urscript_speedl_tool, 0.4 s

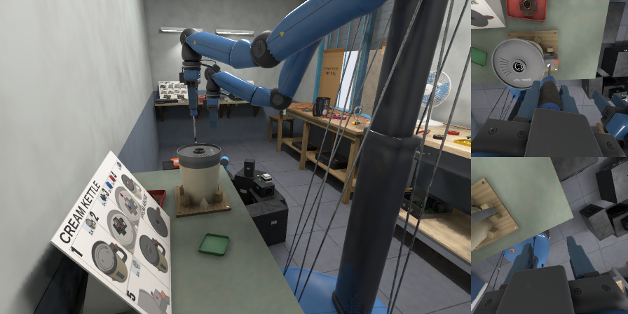R -100 262 1154, 0 100 0, 3 0 100, 57. L -159 141 959, -1 100 0, -2 0 100, 33. Base. Camera 507, 0 35 94, 100 -1 0

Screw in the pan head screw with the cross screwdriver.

speedl(in_tool([0.000, 0.000, 0.000, 0.00, 0.00, 0.00]), a=5) # right
rq_move(100) # right
speedl(in_tool([-0.004, -0.003, -0.001, 0.01, 0.02, -1.27]), a=5) # left
rq_move(254) # left
set_base([0.000, 0.000, 0.000])
